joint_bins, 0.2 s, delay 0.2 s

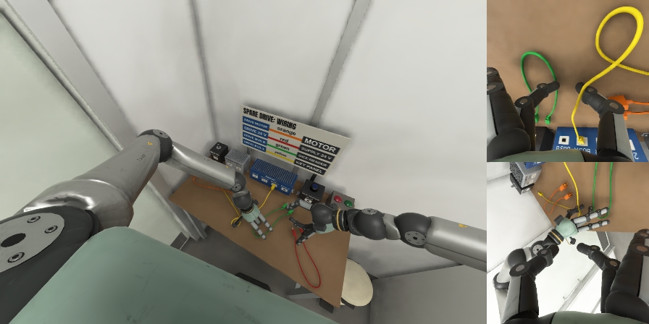R joints 88 58 -124 125 -12 2 -95, 415 -54 240, 11 77 -63, -48 -51 -71, 28, tips 0 -24 145, 23 100 131, 0 22 146, -23 100 131. L joints 69 31 -116 100 -41 -26 30, 433 90 28, 13 -19 -97, 50 86 -10, 24, tips 0 21 145, 23 -101 131, 0 -21 147, -23 -98 133. Torso joints 911. Base. Camera 128 26 814, 61 23 -76, 35 -94 0

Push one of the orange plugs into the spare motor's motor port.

121 107 135 118 124 113 162 55 128 124 129 128 129 127 128 130 129 128 129 127 139 149 132 145 124 141 120 72 128 132 128 128 128 128 128 124 128 128 128 128 128 128 128 128
